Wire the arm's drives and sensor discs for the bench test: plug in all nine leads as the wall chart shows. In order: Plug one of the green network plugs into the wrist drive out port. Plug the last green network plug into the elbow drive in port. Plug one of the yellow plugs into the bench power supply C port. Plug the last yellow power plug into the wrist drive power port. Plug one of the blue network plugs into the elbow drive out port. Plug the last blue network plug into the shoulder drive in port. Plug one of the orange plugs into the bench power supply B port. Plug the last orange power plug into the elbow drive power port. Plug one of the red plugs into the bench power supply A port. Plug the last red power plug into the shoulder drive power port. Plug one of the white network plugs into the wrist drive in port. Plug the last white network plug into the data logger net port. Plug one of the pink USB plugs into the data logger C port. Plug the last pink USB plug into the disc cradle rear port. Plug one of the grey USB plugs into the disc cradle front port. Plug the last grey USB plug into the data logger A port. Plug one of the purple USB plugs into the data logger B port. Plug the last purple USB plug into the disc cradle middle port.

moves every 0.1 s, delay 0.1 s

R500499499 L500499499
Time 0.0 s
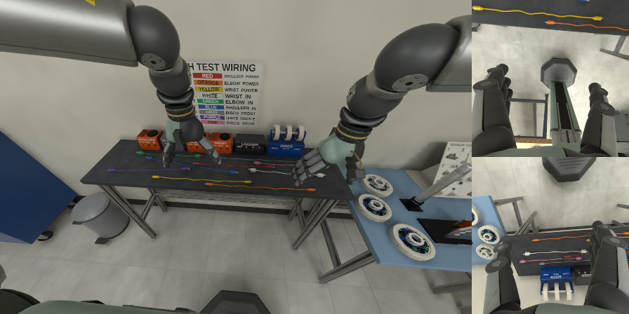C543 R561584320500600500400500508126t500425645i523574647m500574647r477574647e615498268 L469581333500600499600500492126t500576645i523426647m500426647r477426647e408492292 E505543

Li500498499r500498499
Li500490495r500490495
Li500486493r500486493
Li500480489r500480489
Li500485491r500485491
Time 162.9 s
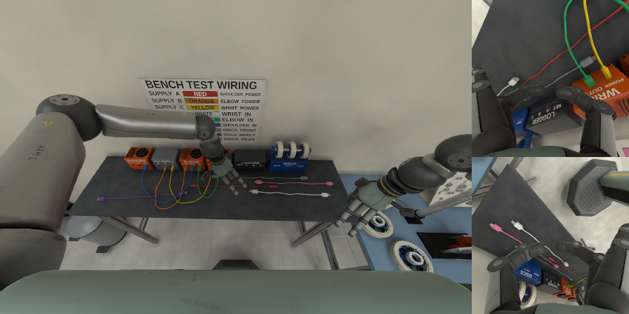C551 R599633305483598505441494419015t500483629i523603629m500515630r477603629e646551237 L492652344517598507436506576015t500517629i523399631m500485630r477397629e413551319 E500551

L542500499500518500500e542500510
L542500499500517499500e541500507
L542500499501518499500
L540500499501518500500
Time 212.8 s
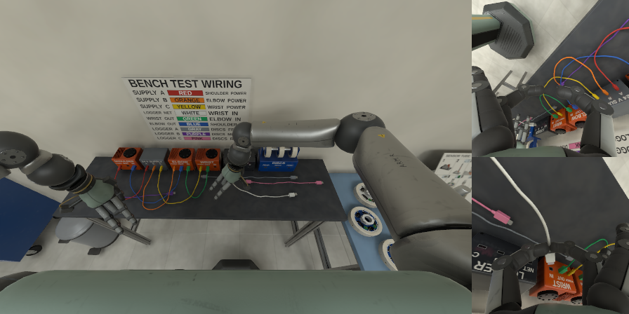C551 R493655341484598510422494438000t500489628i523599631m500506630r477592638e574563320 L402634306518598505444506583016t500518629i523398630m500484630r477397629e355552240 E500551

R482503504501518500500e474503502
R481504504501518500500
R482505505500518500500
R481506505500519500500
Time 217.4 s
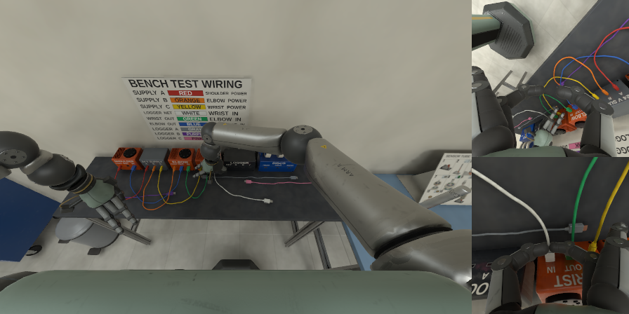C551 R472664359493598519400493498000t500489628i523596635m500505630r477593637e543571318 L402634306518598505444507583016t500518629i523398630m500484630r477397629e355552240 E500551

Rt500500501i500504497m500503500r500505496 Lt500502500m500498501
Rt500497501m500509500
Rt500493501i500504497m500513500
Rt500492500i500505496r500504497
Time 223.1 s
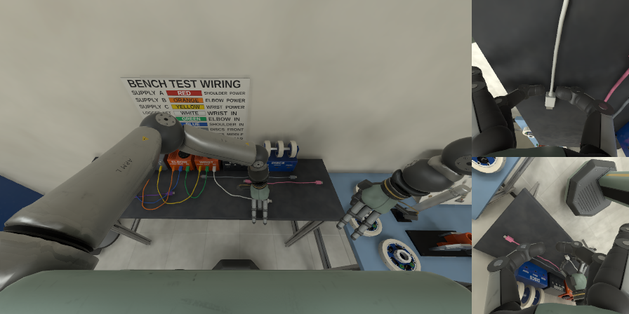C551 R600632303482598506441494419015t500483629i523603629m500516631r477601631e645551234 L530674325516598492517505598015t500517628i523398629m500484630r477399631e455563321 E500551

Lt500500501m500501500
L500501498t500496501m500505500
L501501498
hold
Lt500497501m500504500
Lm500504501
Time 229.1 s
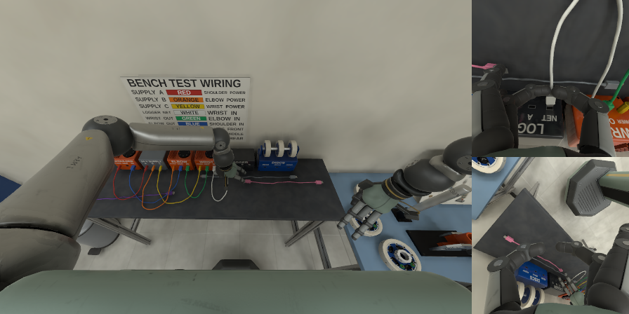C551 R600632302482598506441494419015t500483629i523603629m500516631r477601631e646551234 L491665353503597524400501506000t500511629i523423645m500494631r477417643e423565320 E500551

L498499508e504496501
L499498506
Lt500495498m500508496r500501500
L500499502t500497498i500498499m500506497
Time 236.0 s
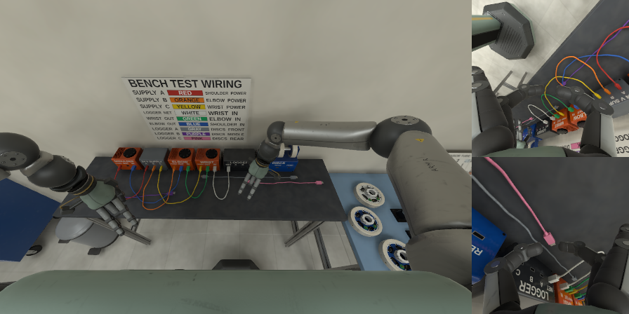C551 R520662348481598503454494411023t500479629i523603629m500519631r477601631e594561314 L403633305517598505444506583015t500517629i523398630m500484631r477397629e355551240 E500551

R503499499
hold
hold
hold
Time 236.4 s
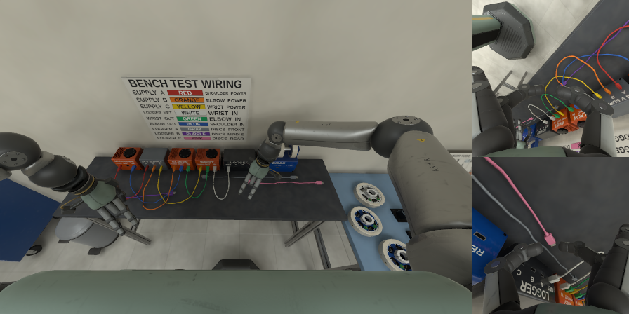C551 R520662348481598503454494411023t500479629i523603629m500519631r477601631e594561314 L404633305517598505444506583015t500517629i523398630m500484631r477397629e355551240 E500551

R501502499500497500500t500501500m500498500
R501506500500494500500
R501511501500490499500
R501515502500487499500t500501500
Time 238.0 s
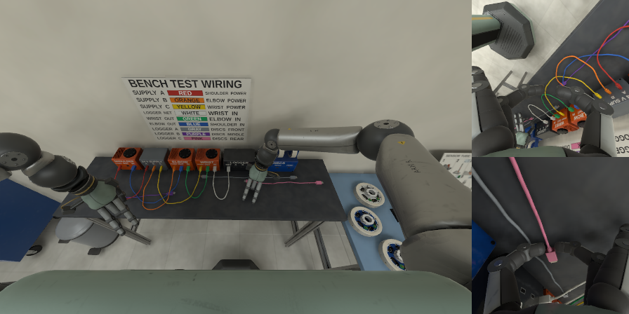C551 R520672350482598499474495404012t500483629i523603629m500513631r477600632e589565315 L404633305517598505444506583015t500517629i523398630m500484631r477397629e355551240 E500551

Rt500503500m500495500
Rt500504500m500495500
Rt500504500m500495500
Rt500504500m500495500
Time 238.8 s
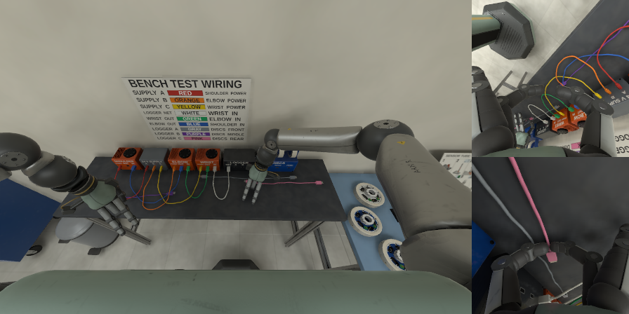C551 R520672349482598499474495404000t500488629i523603629m500506631r477600632e589565316 L404633305517598505444506583015t500517629i523398630m500484631r477397629e355551240 E500551

Ri500502498r500503497
R501500499m500494497r500503497
Rr500503497
Rr500503497
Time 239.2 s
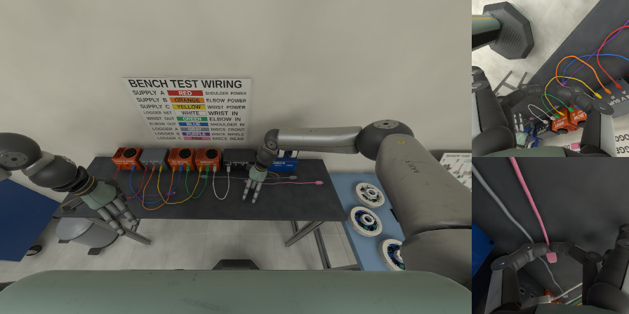C551 R520672349482598499474495404000t500488629i523603628m500506631r477597634e589565316 L404633305517598505444506583015t500517629i523398630m500484631r477397629e355551240 E500551

hold
Rr500503497
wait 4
R501492499
R501482499
R500471500500500501500
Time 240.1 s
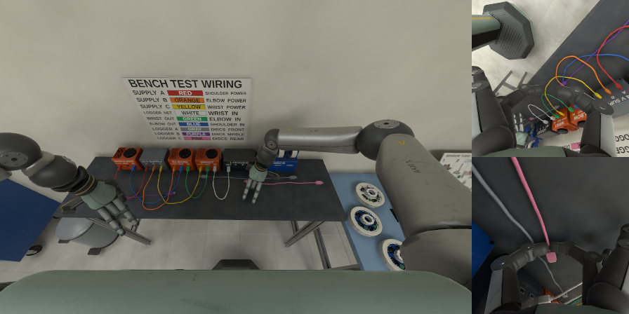C551 R520671349482598499474495404000t500488629i523604628m500506631r477595635e590565315 L404633305517598505444506583015t500517629i523398630m500484631r477397629e355551240 E500551

R500465499500501501500
R500469495500507501500
R500478491500513500500
R500488489500517500500
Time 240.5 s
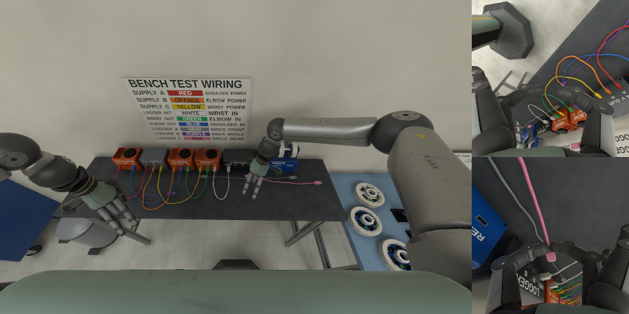C551 R520659349481598500470494405000t500488629i523604628m500506631r477595635e594558315 L404633305517598505444506583015t500517629i523398630m500484631r477397629e355551240 E500551

R499492490500518500500
R499496492499519500500
R498497495500519500500e500501500
R499498497500519500500e500501500
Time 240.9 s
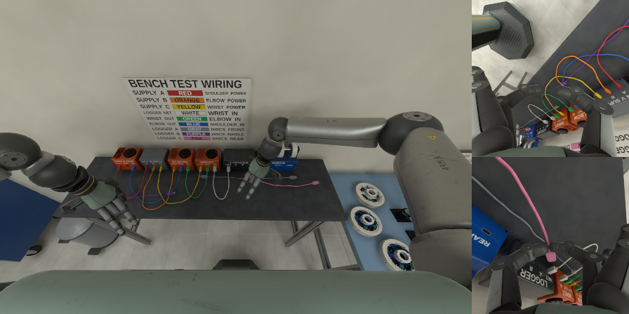C551 R519655345482598505445494416000t500488629i523604628m500506631r477595635e596559314 L404633305517598505444506583015t500517629i523398630m500484631r477397629e355551240 E500551

R499498498500519500500
R500498498500519500500
R499498498500519500500
R499499499501519500500
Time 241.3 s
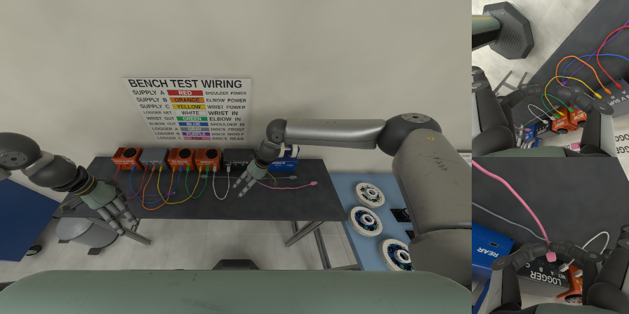C551 R519654344484598509424494436000t500488629i523604628m500506631r477595635e596559313 L404633305517598505444506583015t500517629i523398630m500484631r477397629e355551240 E500551

R499500499501518500500
R499503500500518501500
R499506501500519500500
R499507502500519500500e491505503
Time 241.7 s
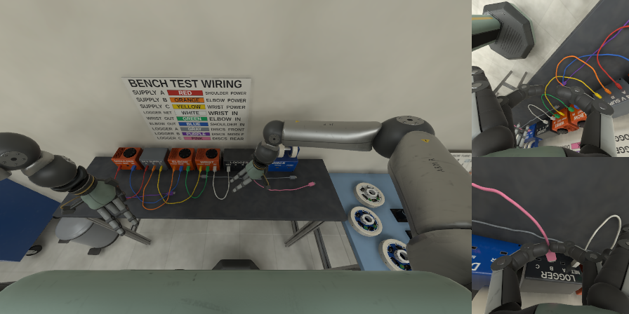C551 R518655345487598513409494460000t500488629i523604628m500506631r477595635e595562314 L404633305517598505444506583015t500517629i523398630m500484631r477397629e355551240 E500551

R499508503501519500500e490505503
R499510504501518500500e489507503
R499512505500516500500
R500511507500512500500
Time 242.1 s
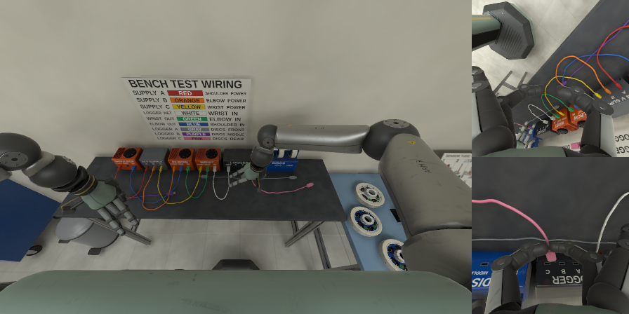C551 R517659346492598517401494487000t500488629i523604628m500506631r477595635e591565315 L404634305517598505444506583015t500517629i523398630m500484631r477397629e355551240 E500551

R501510507500508500500
R501506504500504500500
R501503502
R501500500501501500500
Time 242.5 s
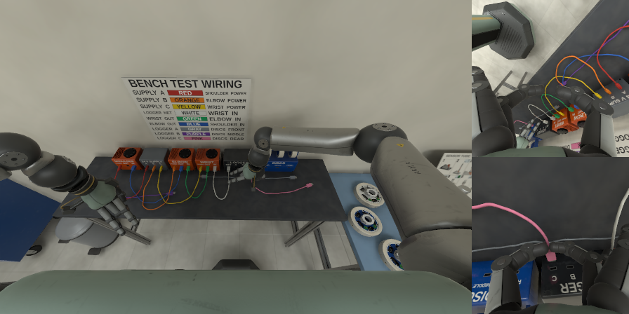C551 R517663349495598517400494501000t500488629i523604628m500506631r477595635e588568315 L404633305517598505444506583015t500517629i523398630m500484631r477397629e355551240 E500551

hold
R501499499500500500500
hold
hold
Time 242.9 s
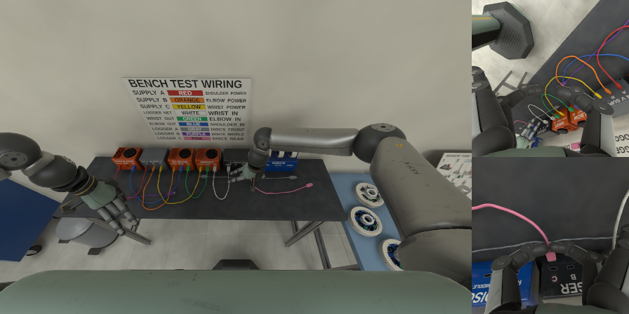C551 R517664350495598517400494502000t500488629i523604628m500506631r477595635e587568316 L404633305517598505444506583015t500517629i523398630m500484631r477397629e355551240 E500551

hold
R500499503502501501500
R500499507503501502500
R501500510503502502500
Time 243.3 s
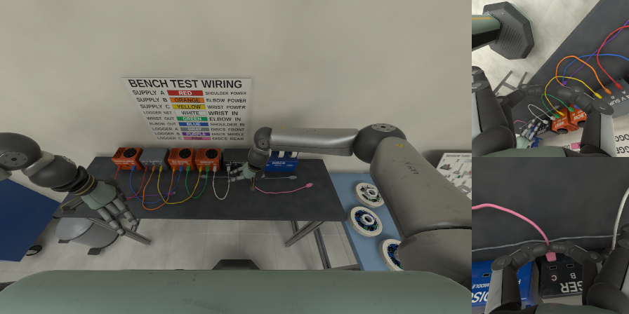C551 R517664351494598519400493502000t500488629i523604628m500506631r477595635e588568316 L404633305517598505444506583015t500517629i523398630m500484631r477397629e355551240 E500551

R501500512503502502500
R500499510
R501498508501500501500r500504497
R501498506
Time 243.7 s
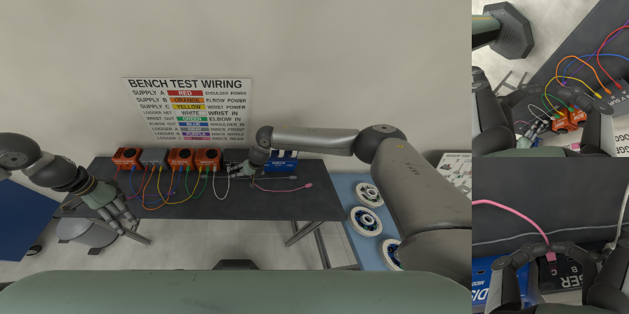C551 R517664356492597522400491504000t500488629i523604628m500506631r477595636e588568315 L404633305517598505444506583015t500517629i523398630m500484631r477397629e355551240 E500551

R501499505
Rr500503497
R501499503r500503497
Rr500503497
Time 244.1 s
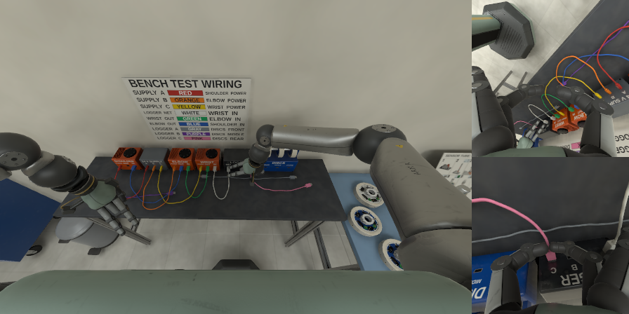C551 R517664358492597522400491504000t500488629i523604628m500506631r477598633e588568316 L404633306517598505444506583015t500517629i523398630m500484631r477397629e355551241 E500551

hold
hold
R501499505503500500500
R501499508
R502497509499499500500
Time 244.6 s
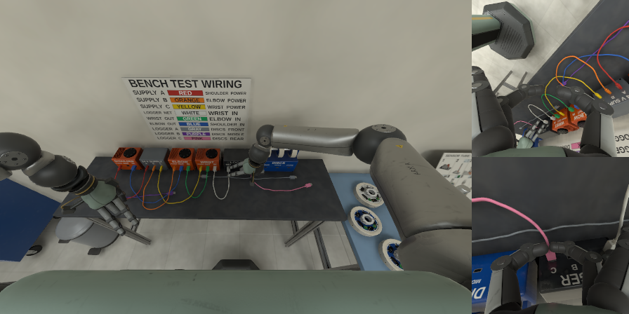C551 R517664358492597523400491503000t500488629i523604628m500506631r477597634e588568316 L404633306517598505444506583015t500517629i523398630m500484631r477397629e355551241 E500551

R502495509495498500500r500503497
R501496509497502500500
R500499507501506500500
R501499505503503500500r500503497
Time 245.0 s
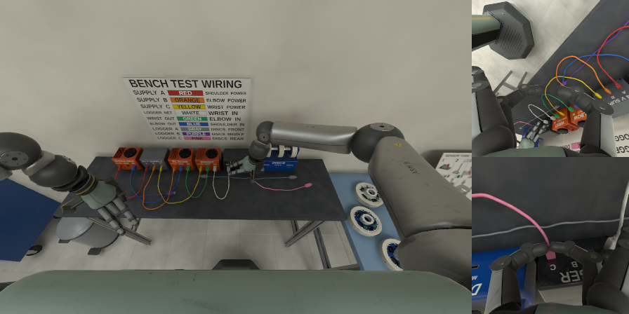C551 R517663360492598519400491503000t500488629i523604628m500506631r477597634e586568317 L404633306517598505444506583015t500517629i523398630m500484631r477397629e355551241 E500551

R503499505503499500500
hold
hold
R502499503
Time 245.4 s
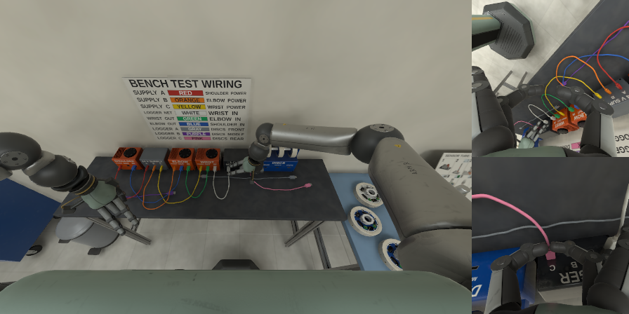C551 R517664360492597522400491503001t500488629i523604628m500506631r477596635e587568316 L404633306517598505444506583015t500517629i523398630m500484631r477397629e355551241 E500551

R502499501
R502499499
R502499497
R502499497
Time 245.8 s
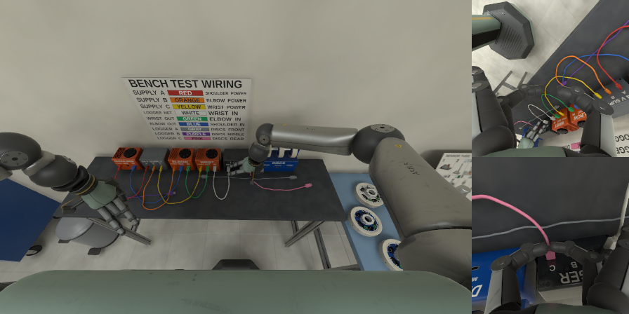C551 R517663359492597523400491504000t500488629i523604628m500506631r477596635e587568316 L404633306517598505444506583015t500517629i523398630m500484631r477397629e355551241 E500551

R502500497r500504497
hold
hold
Rt500501500i500499501m500503499r500504496 L510500501t500502500m500499500
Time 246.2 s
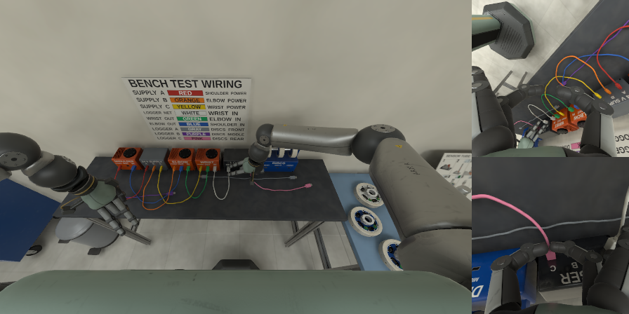C551 R517664359492597523400491504000t500488629i523604628m500506631r477598633e588568315 L404633305517598505444506583015t500517629i523398630m500484631r477397629e355551240 E500551

R501498498t500497500m500508499r500504496 L521502504500501500500m500498500
R501492498498500499500t500494500m500512498 L533503508500502500500
R502484497497499499500m500509499 L543504512500503500500
R509477488497495498500t500496500m500504500e507483501 L549505515500503500500e512493554
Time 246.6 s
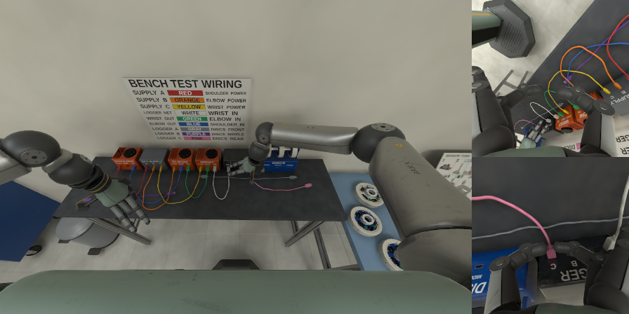C551 R517661358493598521400492504011t500485629i523603629m500514630r477599633e587568316 L414635308518598505446506584018t500518629i523398630m500483631r477397629e356550248 E500551

R518473477497491498500m500500501 L552506514500503500500
R526473468498488499500 L553505514501503500500
R532477463499487500500 L554505513500504500500
R538481464500486500500 L554505514500504500500
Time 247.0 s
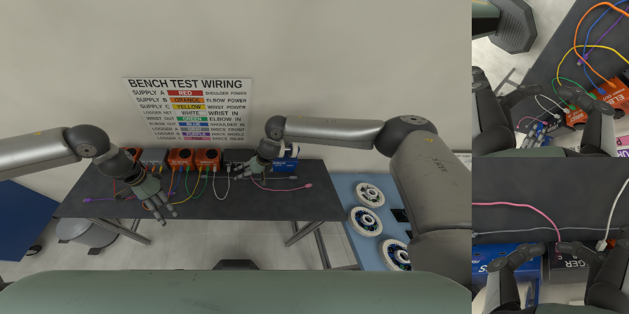C551 R525651347492598517401494490016t500483628i523603629m500516631r477599633e596561313 L436638315517598504450506586018t500519629i523398630m500482631r477397629e363548272 E500551

R542485468500485500500 L553506514500503499500e534499551
R544487472499485500500e545489468 L552506515501503499500
R546489473499486500500e546489462 L552505515501503500500
R547489474499486500500e543490458 L553505515500503500500
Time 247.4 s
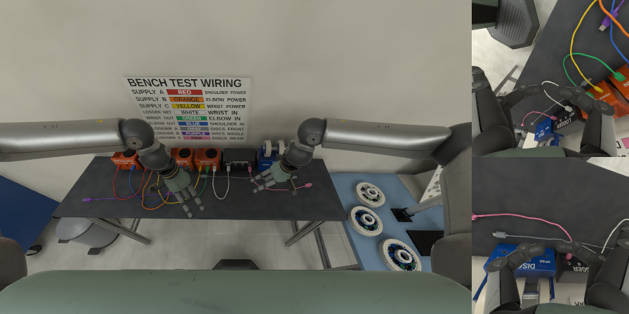C551 R543644334489598515405494468016t500483629i523603629m500516631r477599633e616556301 L459640321518598502455506589018t500519629i523398630m500482631r477397629e377547295 E500551

R547491472499486500500e540492454 L553506514500503500500
R546489473500486500500 L552505514501503499500
R546489474500486500500 L551506514501504499500
R546489473499486499500 L551506514500504500500
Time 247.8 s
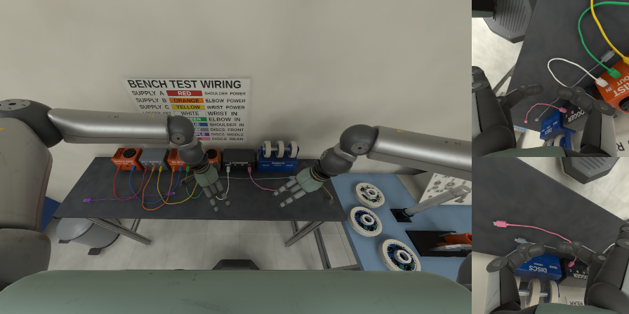C551 R563640323485598513414494449016t500483629i523603629m500516631r477599633e633552280 L481644328518598501459506591018t500519629i523398630m500482631r477397629e397549311 E500551

R545489473499486499500 L551506515500503500500
R545489474499485500500 L551506515501503499500
R545489475500485500500 L550506514501503499500
R544490474500486500500 L548505513501503500500
